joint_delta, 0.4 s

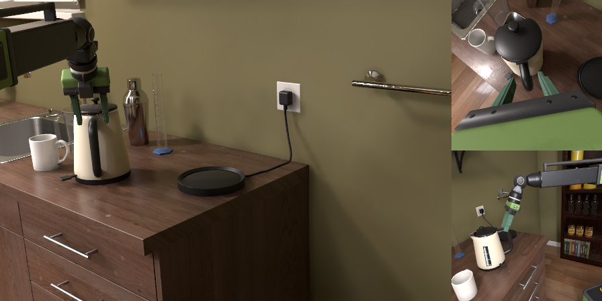R joints -79 264 8 -64 -18, 196 884 1106, -4 45 -89, 100 8 0, 56. Torso joints 834. Camera 488 -628 1456, 3 96 -29, 100 -4 -5

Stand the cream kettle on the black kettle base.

R492545458375521500
